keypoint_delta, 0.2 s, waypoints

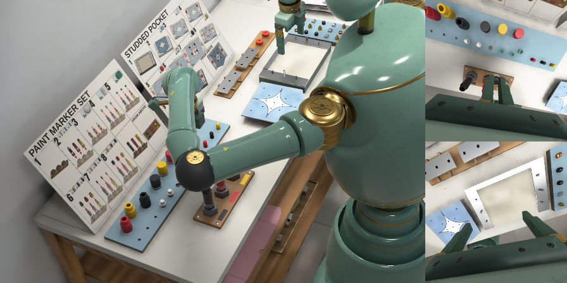R 112 1236 1710, 0 100 0, 58 0 81, 110. L -195 1211 1252, -1 100 0, 43 1 90, 11. Base. Camera 1379, -8 69 72, 99 11 0

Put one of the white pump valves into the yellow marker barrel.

R500500500500500500500500500 L573501509497499490506499509 B500500500
